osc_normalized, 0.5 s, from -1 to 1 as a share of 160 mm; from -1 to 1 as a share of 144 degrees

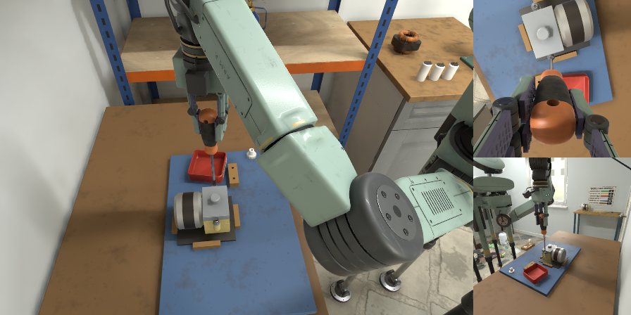R 660 -196 259, 0 0 -100, 90 -43 0, 31. Camera 710 239 632, -16 -67 -73, -97 23 0

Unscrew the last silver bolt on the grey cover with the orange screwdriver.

[-0.030, 0.025, -0.002, -0.001, 0.003, -0.433, 0.66]
